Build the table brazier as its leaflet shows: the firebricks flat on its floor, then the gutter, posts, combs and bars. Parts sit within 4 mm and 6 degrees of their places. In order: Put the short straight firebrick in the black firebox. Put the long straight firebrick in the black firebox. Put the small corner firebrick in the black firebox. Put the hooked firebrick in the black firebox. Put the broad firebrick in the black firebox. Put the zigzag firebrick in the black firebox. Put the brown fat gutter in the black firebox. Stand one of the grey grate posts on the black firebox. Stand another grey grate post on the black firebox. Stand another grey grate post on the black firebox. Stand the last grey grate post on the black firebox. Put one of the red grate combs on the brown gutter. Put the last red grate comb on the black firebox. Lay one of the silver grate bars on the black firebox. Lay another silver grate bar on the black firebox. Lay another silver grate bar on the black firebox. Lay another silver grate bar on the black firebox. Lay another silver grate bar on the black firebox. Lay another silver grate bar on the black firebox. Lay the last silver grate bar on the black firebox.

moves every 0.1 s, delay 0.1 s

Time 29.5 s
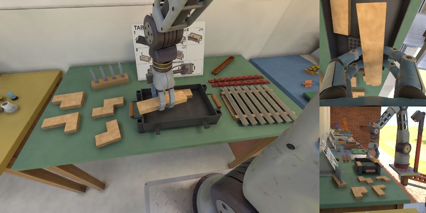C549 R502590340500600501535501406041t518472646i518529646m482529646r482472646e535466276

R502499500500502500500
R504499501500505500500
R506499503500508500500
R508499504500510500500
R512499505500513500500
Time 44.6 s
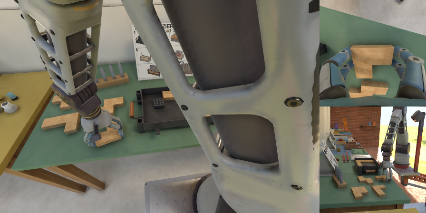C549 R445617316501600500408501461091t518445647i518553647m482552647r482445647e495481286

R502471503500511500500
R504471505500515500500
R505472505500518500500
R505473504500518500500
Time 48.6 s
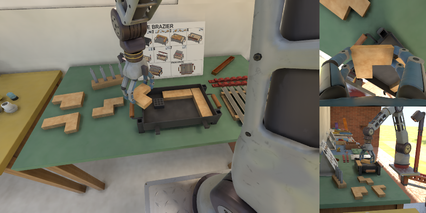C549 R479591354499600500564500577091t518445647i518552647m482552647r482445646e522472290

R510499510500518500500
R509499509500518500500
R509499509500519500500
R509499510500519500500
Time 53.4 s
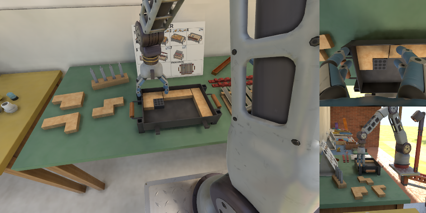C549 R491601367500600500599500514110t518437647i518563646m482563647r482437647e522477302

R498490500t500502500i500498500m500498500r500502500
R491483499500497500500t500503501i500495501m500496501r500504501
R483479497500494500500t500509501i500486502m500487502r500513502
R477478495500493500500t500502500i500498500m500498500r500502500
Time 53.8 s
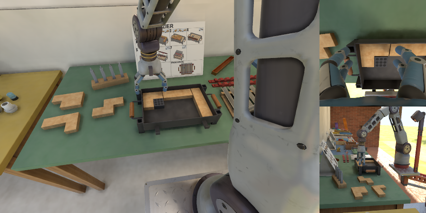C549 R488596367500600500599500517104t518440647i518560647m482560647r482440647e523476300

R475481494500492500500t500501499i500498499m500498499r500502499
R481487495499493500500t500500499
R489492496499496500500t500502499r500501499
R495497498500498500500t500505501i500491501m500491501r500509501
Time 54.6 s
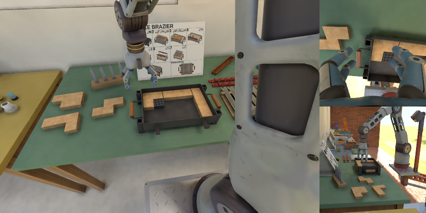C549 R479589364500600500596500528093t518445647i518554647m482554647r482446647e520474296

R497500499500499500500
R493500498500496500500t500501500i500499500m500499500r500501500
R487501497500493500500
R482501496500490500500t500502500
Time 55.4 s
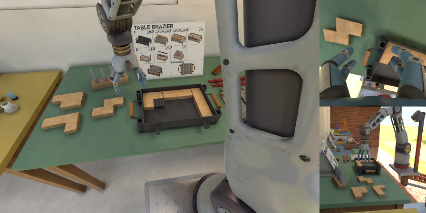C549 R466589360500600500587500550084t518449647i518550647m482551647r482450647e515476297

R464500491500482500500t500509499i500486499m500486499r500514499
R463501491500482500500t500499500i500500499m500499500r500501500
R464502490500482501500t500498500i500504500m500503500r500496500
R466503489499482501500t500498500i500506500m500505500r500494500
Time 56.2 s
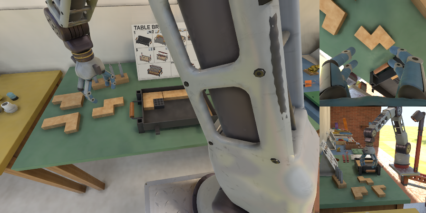C549 R436590352500600500550500587079t518452647i518548647m482548647r482452647e500482297

R465502489500482500500t500501500i500499500m500499500r500501500
R464502489500482500500t500503500i500495500m500495500r500505500
R464503490500482500500t500499500i500503500m500502500r500498500
R464502491500482501500t500501500i500501500m500500499r500500499
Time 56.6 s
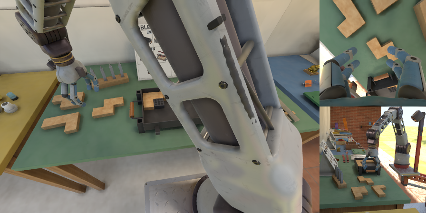C549 R421591347500600500525500597069t518457647i518542647m482542647r482458647e491487297

R464504491500483500500r500499500
R464504490500483500500t500501500i500499500m500499500r500501500
R463509488500482500500
R463515488500482501500t500501500
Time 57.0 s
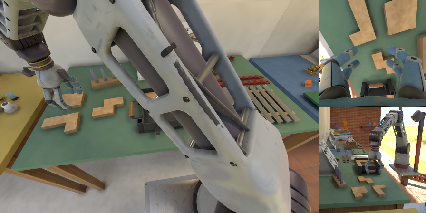C549 R406592343501600500499500600070t518457647i518543647m482542647r482458647e482494297

R463524487500485501500t500503500i500496500m500495500r500504500
R464529487500488501500t500507499i500490499m500490499r500510499
R469529489500491500500t500501500i500499500m500501500r500500499
R477525493500493500500t500498500i500503500m500504500r500497500
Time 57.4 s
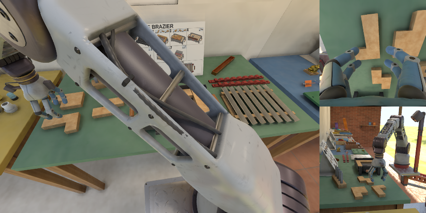C549 R391603337500600500478500598059t518462646i518537646m482536646r482464646e470505297

R485518497500496501500
R492511498500497501500
R496504499
hold
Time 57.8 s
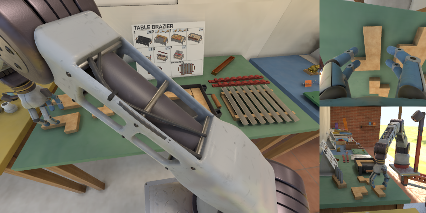C549 R385609336500600500472500596066t518459646i518541647m482541647r482459647e464513297

R500500500
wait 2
R500505500
R500511500
R501518500
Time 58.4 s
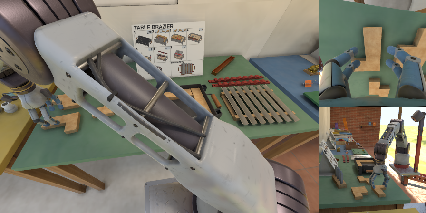C549 R385610336500600500472500596066t518459646i518541647m482541647r482459647e464513297

R500520500
R500519500
R499514500499500500500
hold
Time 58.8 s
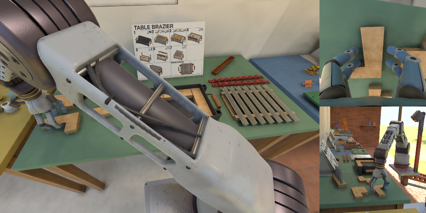C549 R385618336500600500472500596066t518459646i518541647m482541647r482459647e462516298

R500502500
hold
hold
Rt500502500i500498500m500498500r500502500
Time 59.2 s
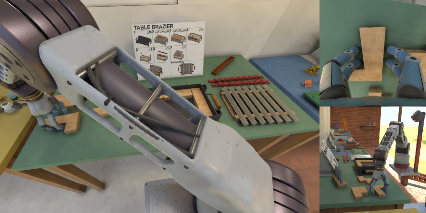C549 R385620336500600499472501596066t518459646i518541647m482541647r482459647e462517298

Rt500505500i500495500m500495500r500505500
Rt500508500i500491500m500491500r500509500
Rt500510500i500489500m500489500r500511500
Rt500511500i500489500m500489500r500511500
Rt500504499i500494499m500494499r500506499
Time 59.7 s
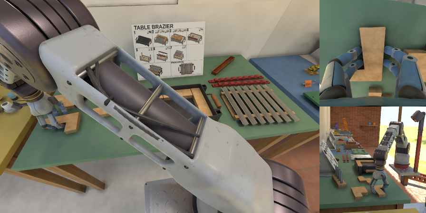C549 R385620336500600499472501596047t518469647i518532647m482532647r482469647e462517298

Rt500511497i500481495m500481495r500518495
Rt500522492i500466487m500466487r500532487
Rt500528489i500459482m500459482r500540482
Ri500461482m500461482r500539482
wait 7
R500498500
hold
hold
R500499500
R500498500
R500494500
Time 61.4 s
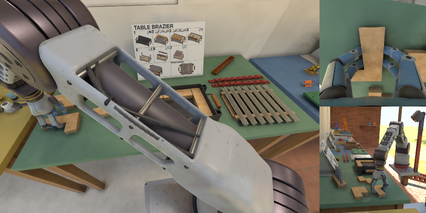C549 R385620336500600499472501596041t518472646i518529646m482529646r482472646e462517298

R500488501
R501480501500498500500
R503472501500495500500
R504467500500490500500
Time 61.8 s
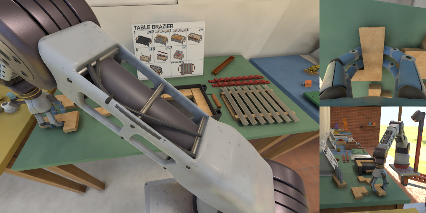C549 R385616336500600499471501596041t518472646i518529646m482529646r482472646e463515298

R505465500500485499500
R507465500500482499500
R508465499500481500500
R511470498500481500500
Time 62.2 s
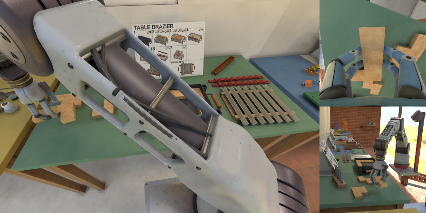C549 R387602336500600499453501588041t518472646i518529646m482529646r482472646e467508296

R514476498500481499500
R518483499500481499500
R520486499500481500500
R523491499500482500500
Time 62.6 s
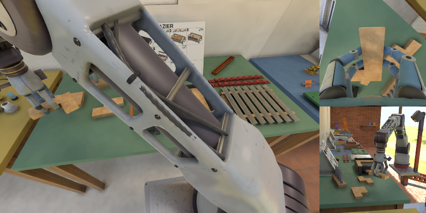C549 R393592335500600499430500572041t518472646i518529646m482529646r482472646e473501294

R526495499500482499500
R528497499500481499500
R529497499501481499500
R529498499501482500500
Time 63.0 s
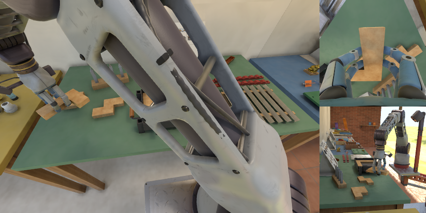C549 R403589335500600499413500550041t518472646i518529646m482529646r482472646e481493293

R529498498500482500500
R529499498500481499500
R528500499500481499500
R528500499500481499500
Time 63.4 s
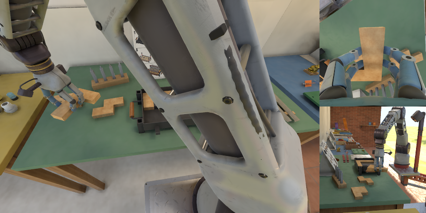C549 R416589334500600500403500524041t518472646i518529646m482529646r482472646e489486291

R529500498500481500500
R529500499500481500500
R529500500501482499500
R529500500501482499500
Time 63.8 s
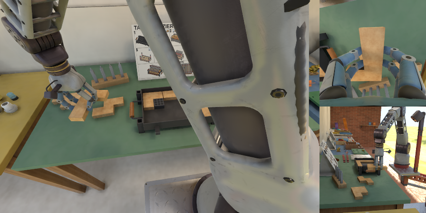C549 R428590334500600499400499496041t518472646i518529646m482529646r482472646e497481289

R530499499500481500500
R529498500500481500500
R527497499501481499500
R527498499501482499500
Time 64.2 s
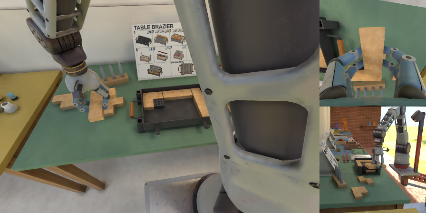C549 R440590334500600499405499469041t518472646i518529646m482529646r482472646e504476287

R528498499500482500500
R529499499500481500500
R529499499501481500500
R528499499501481499500
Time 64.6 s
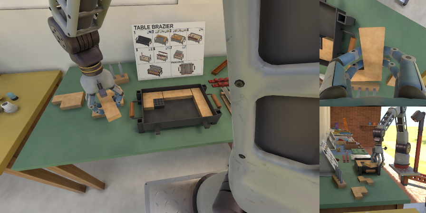C549 R452590334500600500417500444041t518472646i518529646m482529646r482472646e512473284

R528499498500482499500
R528499498500482500500
R530499497500481500500
R529498497501481500500
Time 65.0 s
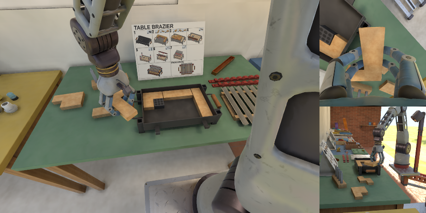C549 R464590333500600500435500424041t518472646i518529646m482529646r482472646e519470282

R528499498501481500500
R528500499500481500500
R528500500500481499500
R528500500500482499500
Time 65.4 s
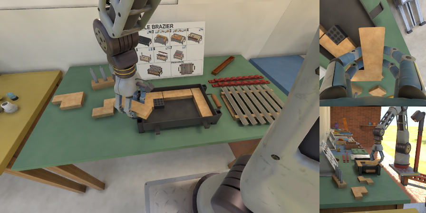C549 R476591332500600500459500409041t518472646i518529646m482529646r482472646e526468278

R527500499501482500500
R528500498501481500500
R529499498500481500500
R530499499500482500500
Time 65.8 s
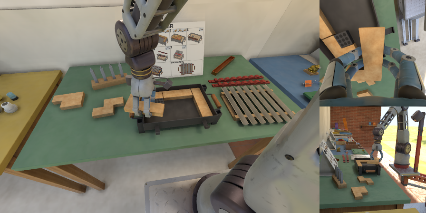C549 R488591332500600501486501401041t518472646i518529646m482529646r482472646e531466275

R529501499500483500500
R523508499500487500500
R517514499500492500500
R510514499
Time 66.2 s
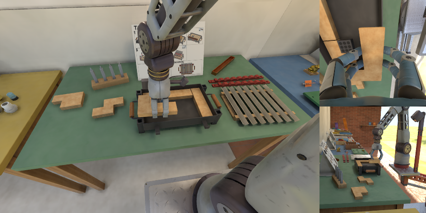C549 R500593331500600500510500400041t518472646i518529646m482529646r482472646e535466272

R504511500501499500500
R501506501
hold
hold
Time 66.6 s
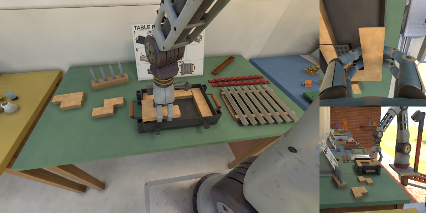C549 R503598331501600500513500401041t518472646i518529646m482529646r482472646e534466275

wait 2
R501499499500500501500
R502500498500499502500
R502502498500499502500
R501503499500500502500
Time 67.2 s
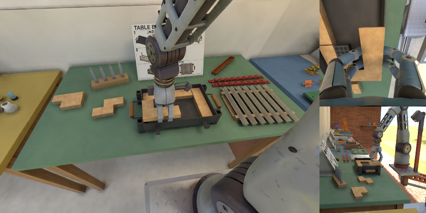C549 R503598331500600500513501401041t518472646i518529646m482529646r482472646e535466275

R501504500
R500504500
R499504500
hold
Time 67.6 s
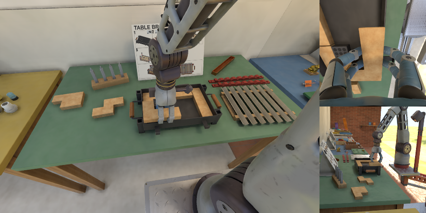C549 R503600331498600500513501401041t518472646i518529646m482529646r482472646e534466276

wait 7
R500499500
hold
hold
R500500500t500518494i500473491m500473490r500527490
Rt500504499i500493499m500493499r500507499
Rt500499500i500500501m500501500r500500501
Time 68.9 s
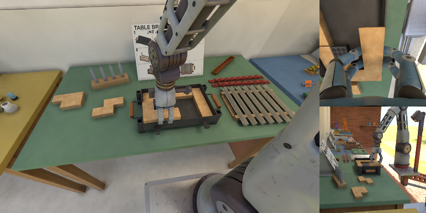C549 R503601331498600500513501401041t518472646i518529646m482529646r482472646e534466277

Ri500501500r500500499
Rr500500499
Rt500500499i500500499m500501500
Rt500496500i500504500m500504500r500495500
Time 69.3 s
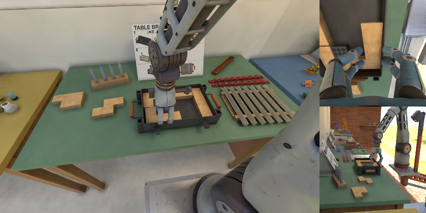C549 R503601331498600500513501401044t518470646i518530646m482530646r482471646e534466277

Rt500492501i500508501m500507501r500492501
Rm500507500
Ri500504500
Rm500502500r500498500
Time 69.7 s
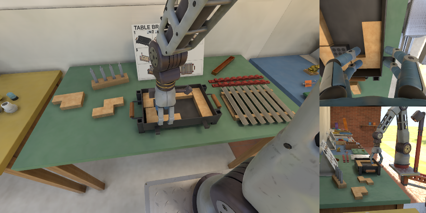C549 R503601331498600500513501401057t518463646i518536647m482536647r482464647e534466277

hold
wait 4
R499497499
R498493499t500498500i500502500m500501500r500499500
R494487501
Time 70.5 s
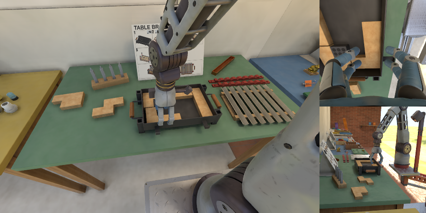C549 R503601331498600500513501401059t518462647i518538646m482538647r482462647e534466276

R488483503500499499500m500502500r500498500
R478484507t500496500i500504500m500505500r500495500
R469488511500499499500t500499500i500502500m500502500r500498500
R463490513t500496500i500504500m500504500r500496500
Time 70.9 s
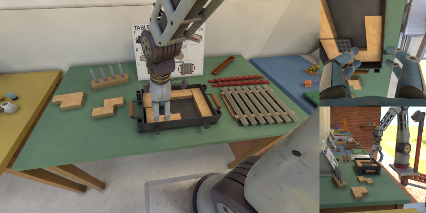C549 R498594332499600501514501401064t518460647i518540646m482540647r482460647e534466274

R463489511500499500500t500498500i500502500m500502500r500498500
R468490510499499500500t500495500i500505500m500505500r500495500
R475490508t500499500i500502500m500502500r500498500
R483493506500500500500t500496500i500504500m500504500r500496500
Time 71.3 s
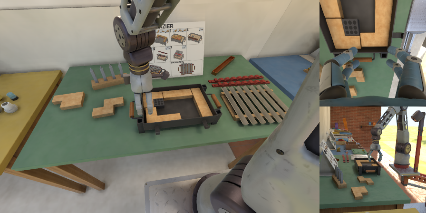C549 R483590337500600500515500401071t518456647i518544647m482544647r482456647e528468279

R490496503t500495500i500506500m500506500r500494500
R496499502t500495500m500505500r500495500
hold
R500500500
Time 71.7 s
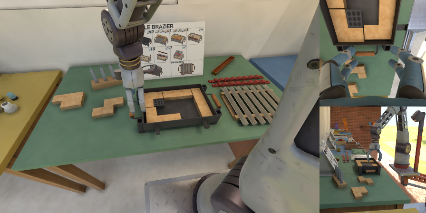C549 R478588339500600500515500401083t518451647i518549647m482549647r482451647e526468280

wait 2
R504501501
R510502502t500501500i500499500m500499500r500501500
R519502503500502500500
R528502505500503500500t500502500i500498500
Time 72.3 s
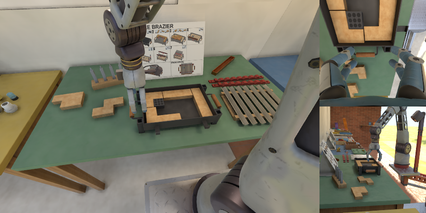C549 R480588339500600500515500401084t518450647i518550647m482550647r482450647e526468280

R538503507500504500500t500504500i500496500m500496500r500504500
R545504508500505499500t500508500i500490500m500490500r500509500
R549504509500506499500t500499500i500499500m500499500r500501500
R550505510500505500500t500503500i500493500m500494500r500506500
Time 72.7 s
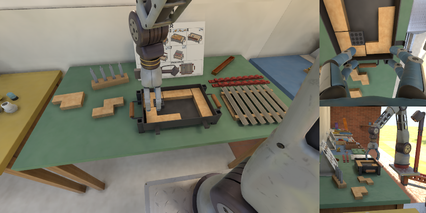C549 R495590342500600500510500400075t518455647i518546647m482545647r482454647e532467278

R550504510500505500500t500498500i500503500m500503500r500498500
R549505509500505499500t500499500i500501500m500501500r500499500
R548509508500505499500t500499500
R545515507501505499500i500501500
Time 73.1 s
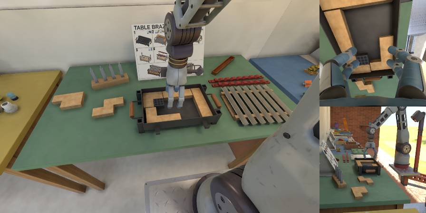C549 R516592346499600500502500400074t518454647i518544647m482545647r482456647e538466278

R531525506
R516533504500502499500
R507535501
R504530499
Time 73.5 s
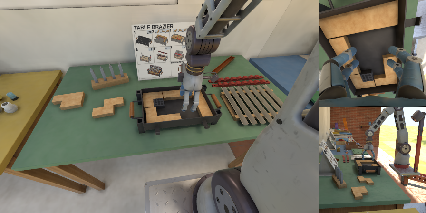C549 R529601348500600500497500400075t518454647i518545647m482545647r482455647e540468286

R502522499
R502514500
R501507500
hold
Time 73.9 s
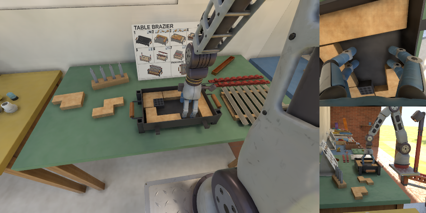C549 R531611348500600500496500400075t518454647i518545647m482545647r482455647e539471294

hold
hold
R499500500
R497500500
R495500500
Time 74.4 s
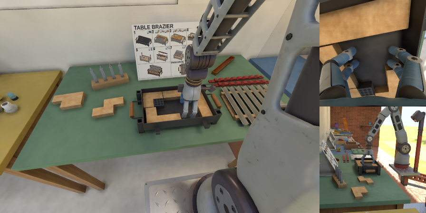C549 R531612348500600500496500400075t518454647i518545647m482545647r482455647e539471295

R494500500
R494500500
R494500499
R494500499
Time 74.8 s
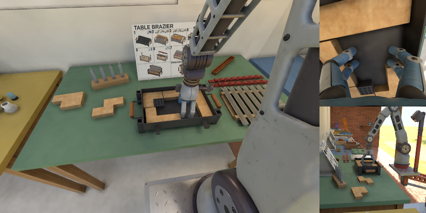C549 R528612348500600500497500400075t518454647i518545647m482545647r482455647e538471295

R495500499
R496500500
Rm500501500
hold
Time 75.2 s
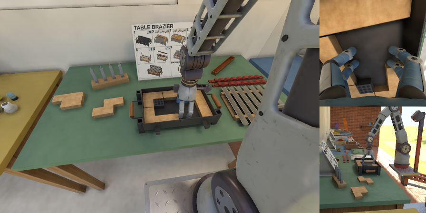C549 R526612348500600500497500400075t518454647i518545647m482545647r482455647e537471295

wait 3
R501496501
R503491501
R502480502
R499470502
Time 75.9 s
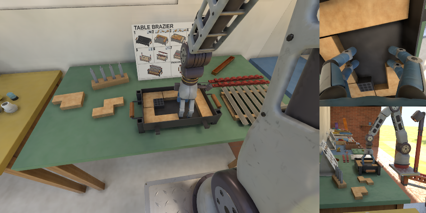C549 R527609348500600500496500400075t518454647i518545647m482545647r482455647e537471294

R494461502
R487459502500499500500t500499500i500502500m500502500r500498500
R474469504500498500500
R461483507500497500500t500498500i500502500
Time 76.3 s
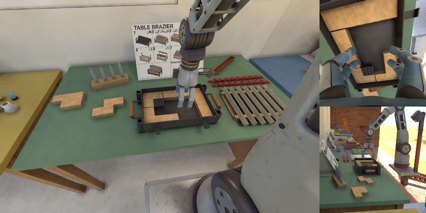C549 R523593349500600501497501400076t518454647i518546647m482546647r482454647e539467282

R453495509499497500500t500497500i500503500m500502500r500497500
R451500507499497500500t500498500i500502500r500498500
R450502506500497500500t500497500i500503500m500503500r500496500
R449500505500497501500t500499500i500502500m500502500r500498500
